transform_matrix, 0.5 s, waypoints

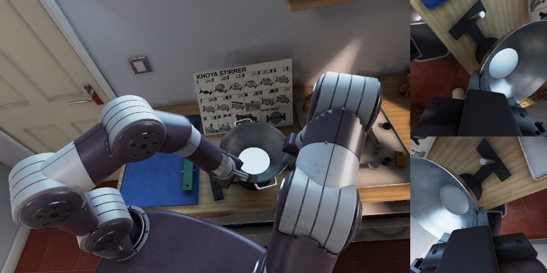R 464 -147 192, -1 33 -94, -4 -94 -33, 4. L 357 4 193, 30 -9 -95, 90 -29 31, 6. Base. Camera 29 -152 937, 49 34 -80, 35 -92 -18
right matrix: 0.999 -0.035 -0.005 0.464 -0.031 -0.942 0.333 -0.147 -0.016 -0.333 -0.943 0.192; gripper: 0.004
left matrix: 0.306 0.904 0.299 0.357 0.952 -0.292 -0.093 0.004 0.003 0.313 -0.950 0.193; gripper: 0.006
base: 0.000 0.000 0.000

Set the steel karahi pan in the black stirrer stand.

right matrix: 0.999 -0.034 0.012 0.463 -0.036 -0.938 0.344 -0.145 0.000 -0.345 -0.939 0.125; gripper: 0.000
left matrix: 0.297 0.903 0.311 0.356 0.955 -0.279 -0.102 0.004 -0.006 0.327 -0.945 0.128; gripper: 0.000
